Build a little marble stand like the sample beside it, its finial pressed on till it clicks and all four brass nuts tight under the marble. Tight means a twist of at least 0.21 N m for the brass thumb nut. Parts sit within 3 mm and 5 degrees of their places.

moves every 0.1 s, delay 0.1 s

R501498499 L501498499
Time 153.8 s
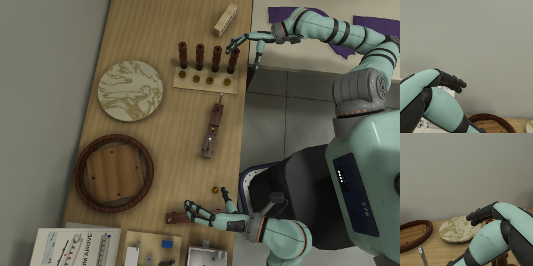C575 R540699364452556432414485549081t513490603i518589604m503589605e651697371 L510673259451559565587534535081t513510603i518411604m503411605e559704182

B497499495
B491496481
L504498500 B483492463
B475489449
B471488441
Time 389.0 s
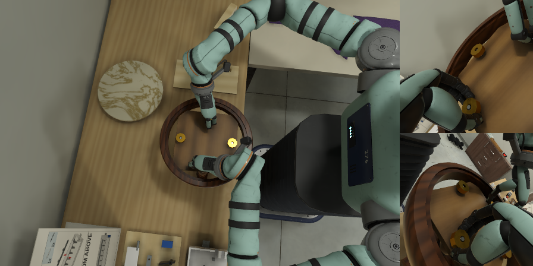C575 R514711322500600501507501400022t511522604i520557605m505557604e562672394 L510711283501600499596499474022t513478604i520443605m505443605e538671202

R502498500499553500500 L500499499501553500500t500488497
R501498499499552500500i498492498 L500498500501552500500
R502498499500552500500 L500499500501552500500
R502498499500552500500 L500499500501552500500e496510513
R501498499500552501500 L501499501501553499500
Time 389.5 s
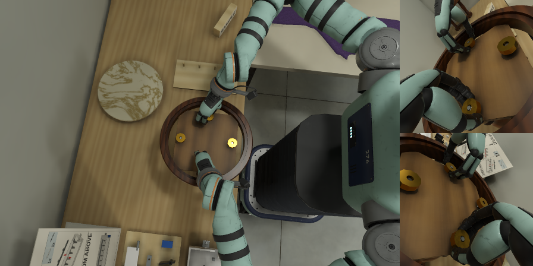C575 R514711322501600500420501441021t512522604i520557605m505555604e568665401 L510711283500600499529499404022t514478604i519444605m505444605e543675194

R501498499500553501500 L501499501500553499500
R501498499500553501500 L501499501500553499500
R501498499501549501500 L502499501500549499500t498486496i500504499m500505498
R500498499502530500500 L502498502500530500500
R500497499502510500500 L502498502500510500500
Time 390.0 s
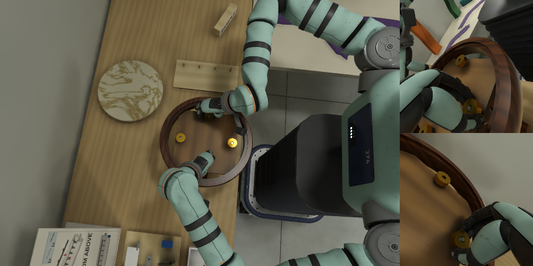C575 R514711322500600498406501534021t511522604i520556605m505555604e556658387 L510711283500600500436500423022t514479604i519445605m505445605e536675210

Rt505513497i499494499
hold
Rt504510498i500495499m500497499 Lt498489497i500502499m500503499
R500498500500499500500t501503500i500498500m500499500 Lt499496500i500501500m500501500
R500498499500496500500t500499500i500500499m500501500 L501498502500497500500t500501500i500499500m500499500
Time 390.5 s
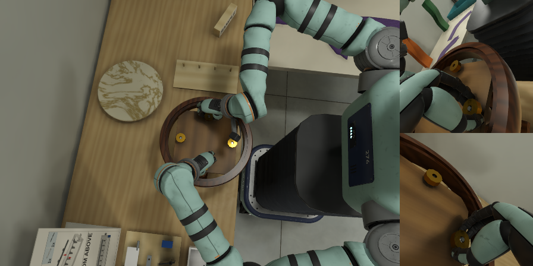C575 R514711322500600500410500543022t511522604i520557605m505555604e554656384 L510711283500600500430500429022t514479604i520445605m505445605e536675212

R501498499500487500500t500499500i500501500 L501498501500487500500t500501500i500498500m500498500
R501499500500477500500t500498500i500502500m500502500 L502499500500476500500t500501500i500497500m500498500
R501499500500464500500t500498500i500503500m500503500 L502499500500464500500t500502500i500497500m500497500
R501499500500453500500t500496500i500505500m500505500 L501498500500454500500t500505499i500494500m500494500
R501499500500449501500t501496500m500505500 L501498500500450500500t499504499
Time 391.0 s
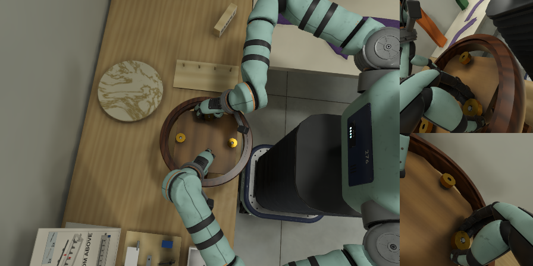C575 R514711322501600500400501508027t511519604i520559605m505558605e559661392 L510711283500600499459499409027t514482605i520442605m505443605e539676204

R501499501499449501500i500503500 L501499499501449500500t499502500i500496500m500496500
R501498501499448500500m500502501 L501499499501448500500e507494484
R500498500499448500500i500501500 L501499500501448500500
R499499500499449500500t501500500 L501498500501449501500t499499500
R500499499499449500500 L501498499500449501500
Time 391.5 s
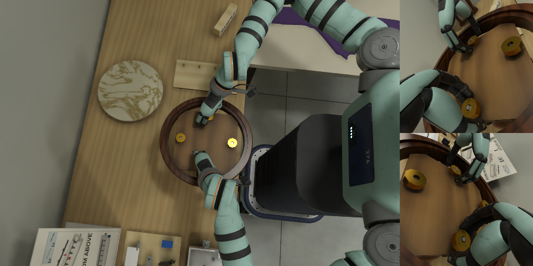C575 R514711322500600501438501421035t512515604i520563605m505563605e568665401 L510711283501600499553499415036t513486605i520437605m505437605e543673193

R501498499499449500500 L501498499500448500500
R501498499500448500500m500501500 L501498500500448500500
R501498499500448499500 L501498500499448501500i500499500
R502498498500452499500 L501498500498452501500
R502498498500470500500 L501497500498471501500
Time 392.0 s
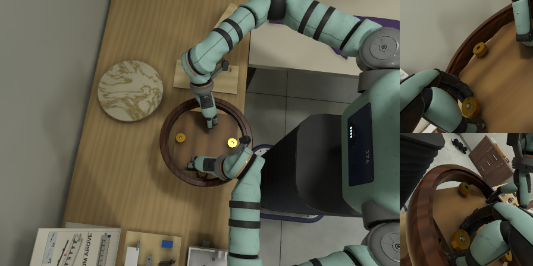C575 R514711322500600500532500405036t513515604i520563605m505564605e559670390 L510711283501600501600499498035t513485604i520437605m505437605e536666207

L501497500499490501500
R502498499501498500500
hold
hold
R501499500500502500500t500503500i500497500m500497500 L501499499499502500500t500497500i500502500m501502500
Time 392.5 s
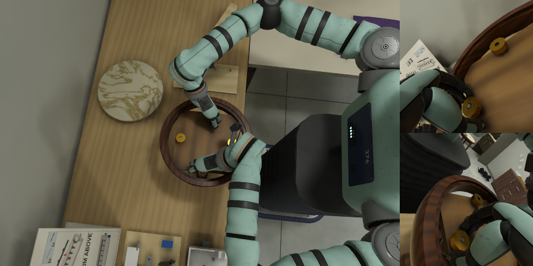C575 R514711321500600499556500417036t513515604i520563605m505564605e555670384 L510711283500600500597500524036t513485604i520436605m505437605e533661214

R501499500500505500500t500508500i500492500m500491500 L501499499500504500500t500492500i500508500m501508500
R501498500500510500500t500512500i500488500m500488500 L501498500500510500500t500488500i500511500m500511500
R501498500500518500500t500504500i500496500m500496500 L501498500500519500500t500490500i500511500m500510500
R502499500500533500500t500504499m500499499 L502499500500533500500t500498499i500499500m500500499
R501499500500547500500t502509497i499497498m500498497 L502500500500546500500t501493497i499500499m500501498
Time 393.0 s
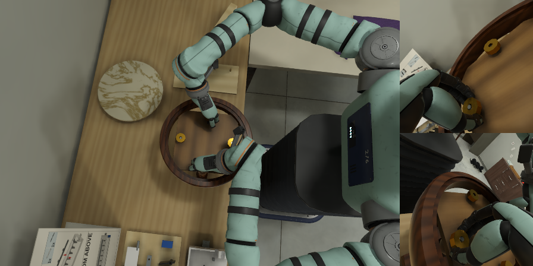C575 R514711322500600500541500409023t512521605i520557606m505556606e558670388 L510711283500600500600500507023t513479605i520443606m505443606e534664210

R501499500500552500500t503513496i499495498m500496497 L502500500500552500500t501488496i499502498m500504497
R502499500500553500500m500496498 L501499500501553500500
R502498500499553500500t503513497i499493499m500495499 L500498500501553500500t501488497i499506499m500507498
R502498500499552500500 L500498500501553500500e507509491
R502498499499552501500 L500498500501553500500
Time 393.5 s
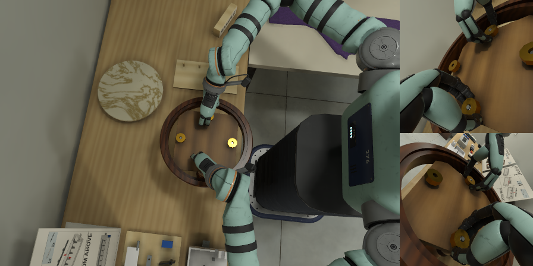C575 R514711322501600501448501415022t512522604i520557605m505556604e568665401 L511711283500600498563499423023t513478604i520443605m505442605e542672194

R501499499500553501500i499493498 L500499500501553499500t500487497
R501499499500554500500 L501499501501553499500
R501498499500554500500 L501499501501553499500
R501498499500553501500 L501499502500553499500
R501498499501549501500t505513497m500495499 L502498502500549500500t498487497i500504499m500505499
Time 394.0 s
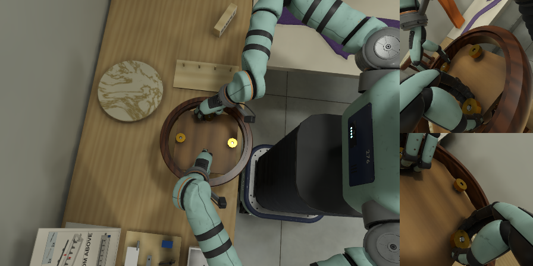C575 R514711322501600499400501499019t511523604i520555605m505555604e561660394 L510711283500600500467500406020t514477604i519445605m505445604e539676201

R501497499502530501500i499494499 L502498502500531500500i500504499
R500497499502510501500 L502498502
R500498500501502500500t506512497m500495498 L503498502499502500500t496487496i500504499m500504499
R501498500t503511497 Lt499487496
L502498502
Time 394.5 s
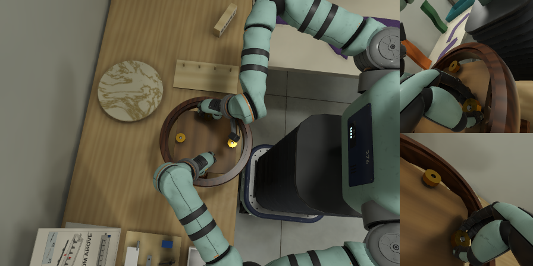C575 R514711322500600499410500545016t511525604i520554605m505553605e554654383 L510711283500600500428500431016t515476604i520447604m505447604e535674212

Rt502509498i499495499m500496499 Lt499490497i499502500
R501499499500499500500t501503499i500498499m500498499 L502498502500499500500t499496499i499501499m500501499
R501499499500496500500t501500500i500500499m501500500 L502498501500496500500t499500500i499500500m500500499
R501499499500488500500t501500500i500501500m500501500 L502498501499487499500t498500500i500499500m500499500
R501499499500478500500t501500500i499501500m500501500 L501498501499478499500t498500500i500499500m500498500
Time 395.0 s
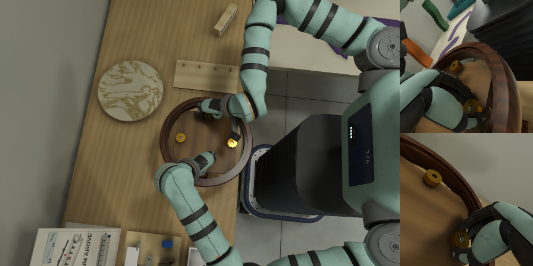C575 R514711322500600499408500540021t510522604i520557605m505555605e554655384 L510711283500600500432500427022t517480605i520445605m505446604e536674211

R501499499500469500500t501499500i499501500m500502500 L501499500500470500500t499500499i500498499m500498500
R501499499501463500500t501496500i499504500m501505500 L501499499500463500500t499502499i500494500m500494500
R501499500501461500500t502493500i500507500m501507500 L501498499500461500500t498504499i500492500m500493500
R500498500500463501500t502493500m501508500 L502498499501464501500i500494501m500494501
R500498501499477501500t502496500i501503500m500504500 L502499500501478501500
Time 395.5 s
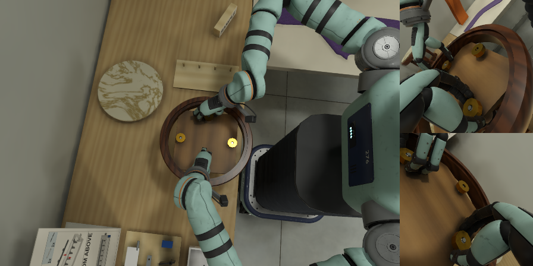C575 R514711322500600501402501478033t511517604i519563606m505562605e563662396 L510711283500600499489499401032t515484604i520439605m505439605e540675199

Rt501499500m500501500 Lt499501500
Ri500499500m500499500
hold
Lt499497500i500502500m500503500
R502499500500501500500 L502498500500502500500t499491500i500508500m500509500
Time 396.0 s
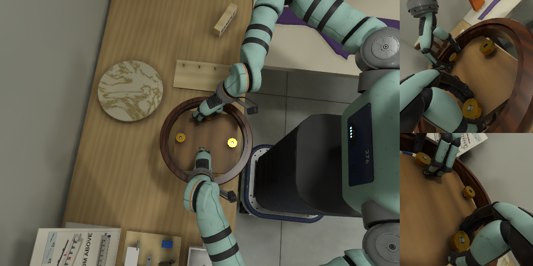C575 R514711322500600500406500465037t513515604i520564606m505564605e566663399 L510711283500600500501500400036t513486604i520437605m505437605e542674196

R502499500500504500500 L502498500500504500500t499488500i500512500m500512500
R501498500500510500500 L501498500500510500500t500489500m500506500
R501498500500518500500 L501499500500518500500t500502500i500505500m500501500
R501499500500529500500 L501499500500529500500t500495498i500501499m500503498
R501499500500537500500 L501499500500538500500t500490497i499504498m500506497
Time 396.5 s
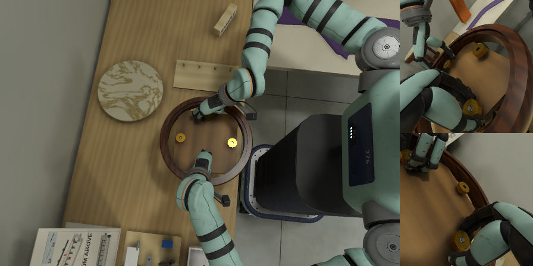C575 R514711322500600499401500487037t513515604i520564606m506564605e564662397 L510711283500600500479500402024t513481605i520445606m505444606e541675198

R501498499501541500500 L501499500500541500500t501484496i499507498m500509497
R501498499501539500500 L501500500499538500500t501486497
R501498500501524500500 L501499500499523500500
L501499501500508500500t498488497
L502499501i499506498
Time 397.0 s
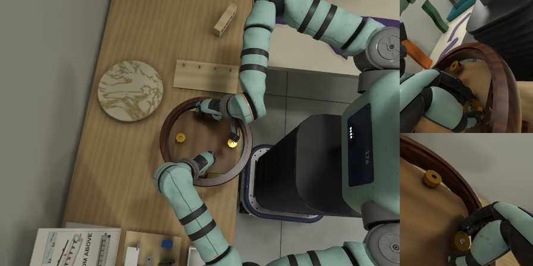C575 R514711322500600499410500545037t513515604i520564606m506564605e554656384 L510711283500600500428501431016t517477604i520447605m505448605e535673212

Lt496488496
Rt500501500i500499500m500499500 Lt496490498i499504499m500504499
R501499500500499500500 L501499500499499500500t499496499i500501499m500501499
R501499500500495500500 L501499500499497500500t500499500i500499500m500500499
R501499500500487500500 L501499500500491500500t500499500i500499500m500499500
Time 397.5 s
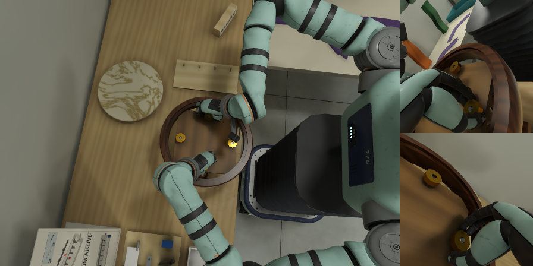C575 R514711322500600500410500543035t513515604i520563606m506563605e554655383 L510711283500600500429500430020t517479605i520446605m505447605e535673212

R501499500500477500500 L501499500500484500500t500500499i500499500m500499500
R501498500500466500500 L501499500500477500500t499501500i500497500m500498500
R501499500499457500500 L501499500500471501500t499505500i500493500m500493500
R501499500499453501500 L501499500500468501500t497506500i500492500m500491500
R501498500499455501500 L501498500501470500500t497504500
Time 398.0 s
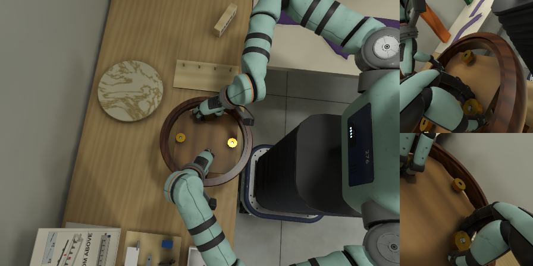C575 R514711322501600500401501484035t513515604i520563606m506563605e562662394 L510711283500600499463499407029t517483605i521441605m505442605e538675204

R500498500499472501500 L501498499501482500500t497501500m500497500
hold
hold
R501499500 L501499500i499500500
Rt500503500i500497500m500497500 L502499500500500500500t499496500i499503500m500503500
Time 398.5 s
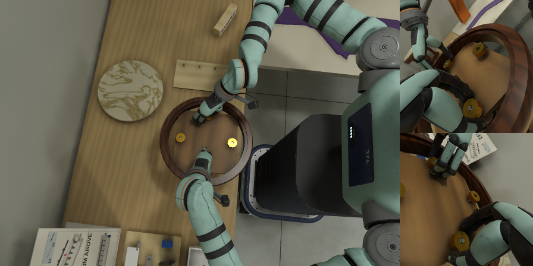C575 R514711322500600500412500452035t513515604i520563606m506563605e567665400 L510711283500600500484500401036t514485605i521437605m505437605e540674198

Rt500508500i500494500m500491500 Lt499494500i500505500m500505500
Rt500510500m500495500 Li500505500m500505500
Rt500504500i500494500m500495500 Lt500499500i500505500m500505500
Rt500501500i500498500m500499500 Lt500496499i500501500m500501500
Rt501511497i499494498m500494498 Lt501487497i499504499m500504499
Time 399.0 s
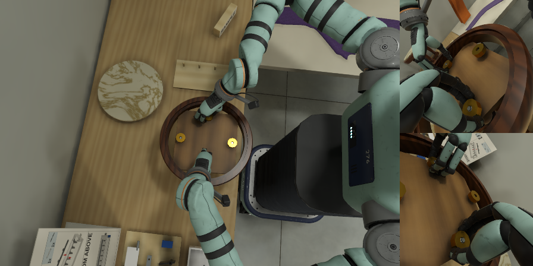C575 R514711322500600499412499452024t512520605i520557606m506557606e567665400 L510711283500600500485500401027t513482605i520443605m505443605e540674198

Rt502523492i499490496m499489495 Lt502477492i499509497m500508496
Rt504530488i498487495m499486494 Lt503471489i498512496m499511495
R501498500500501500500
R501498500500507500500i498487496m500487495 Lt502472489i499512496m499512495
R501498500500515500500i499486496
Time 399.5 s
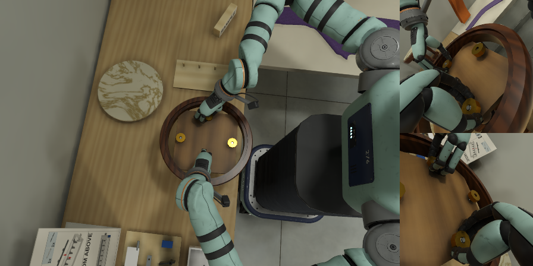C575 R514711322500600499411500454021t512522604i519556605m505555605e567665400 L510711283500600500485500401021t514478604i519444605m505444604e541675198

R501498500500524500500
R501499499500529500500 Lt501474490i498511497m500511496
R501498499500528500500 Lt500476491i498510497m500510496
R501498500501526500500 Lt500477492i498509498m500509497
R501499500501526500500t507528489m498485494 Lt500478493
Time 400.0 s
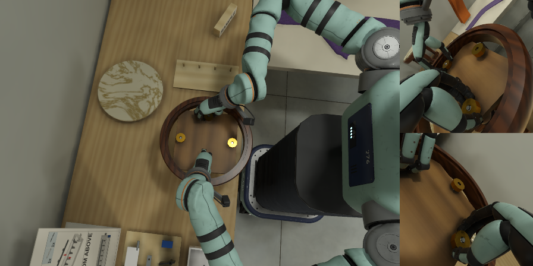C575 R514711322500600499400500499020t510523604i521555605m506556605e562663395 L510711283500600500485500401021t514478604i520445605m504444604e541674198

R501498500500526500500 Lt500479493i499508498
R501498500500526500500 Lt500480494m501508497
R501499500501524500500 Lt499482495i499507498
R502498500501514500500t509529488 Lt499483495m500507498
R501498501500505500500 Lt499484495i499506498m500506498
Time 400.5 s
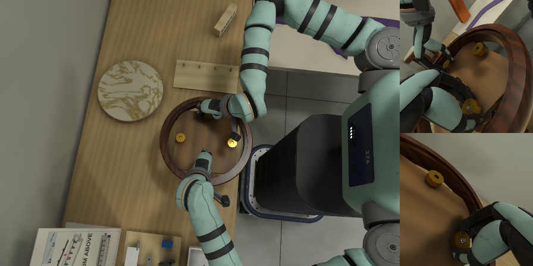C575 R514711322500600500410500543020t509523604i521555605m505556605e555657384 L510711283500600500485500401022t513478604i520445605m505444605e540674198

hold
R501498501 Lt499485496i499505499m500506498
Rt511529488i497487495m500485493 Lt499482494i499506498m500507497
Rt508521493i497491497m500489496 Lt500479494i499508498m500509497
R501498501500499500500t502506499i499497499m500497499 Lt500479493
R501498500500495500500t500499500i501501500m499500500 Lt500478493
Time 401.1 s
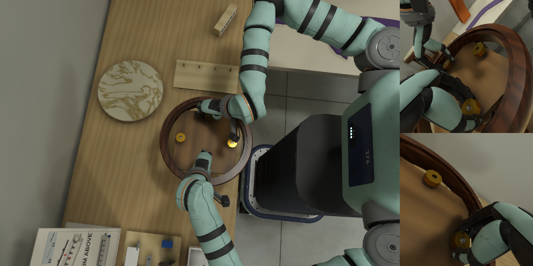C575 R514711322500600500410500544021t509522604i520555605m505556605e554656384 L510711283500600500485500401022t513478604i520445605m505444605e540674198

R501499500500486500500t500499500i501501500m499501500 Lt500479493
R502499501500478500500t500499500i500502500m500502500 Lt500480494
R502499501500474500500t500499500i500502500m500503500 Lt500481494i499507498m500508497
R501499501500472500500t501494500i500506500m500506500 Lt500482494
R501499501499471500500t502495500i499507500m500506500 Lt500483495i499506498m500507497
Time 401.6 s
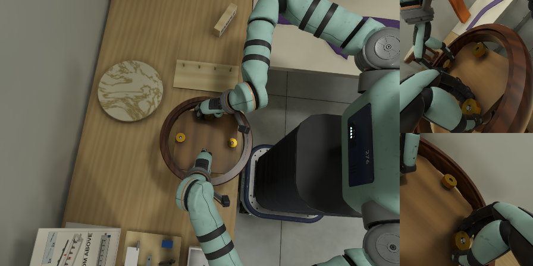C575 R514711322500600500400500509026t509519604i521558605m504559606e558661390 L510711283500600500485500401022t513478604i520445605m506444605e541674198

R501498500499474500500t503496500i499505500m501504500 Lt499484495
R501498500499485501500t502499500 Li499505499m500506498
Rt502500500 Lt501486496i499505499m499506498
hold
hold
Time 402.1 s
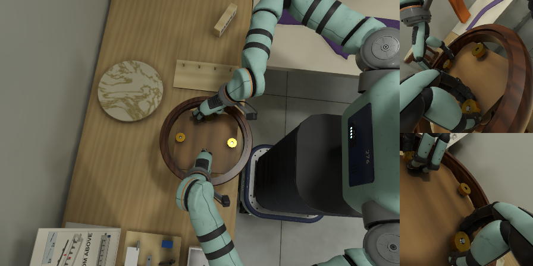C575 R514711322500600500402499479036t512515604i520563605m505564606e564665397 L510711283500600500485500401018t513476604i520446605m505445604e541674198

Rt500504500i500497500m500496499 Lt500491498i500502499m500504499
Rt500509500i500491500m500490499 Lt500492498m500503499
Rt500503500i500499500m500498499 Lt499492498i500501500
Rt501512497i499495499m500495498 Lt499490498i499502500m501505499
Rt502521494i499492498m500493497 Lt500485496i499504499m500507498
Rt502521493m500491497 Lt500483495i499506498m500508497
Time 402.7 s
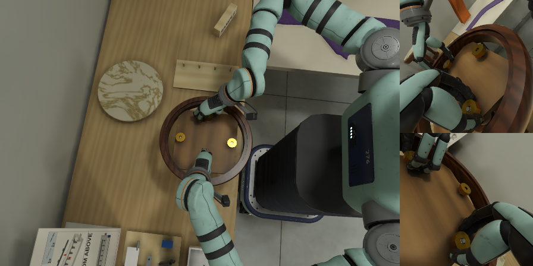C575 R514711322500600499402500479026t512520604i520559605m505558604e564665397 L510711283500600500485500401021t514478604i520445605m505443605e540674198

R500499500500501500500t502519494i499493498 Lt500484496i499505499m500507498
R500498500500508500500i499493498m499491497 Lt499486496i499504499
R501498500500515500500t502521492i499491497m499489496 Li499503499
R501499500501519500500t503524491m499488496 Lt499488497m500506498
R501499500501520500500i498491497 Lt498491498i499502500m500505499
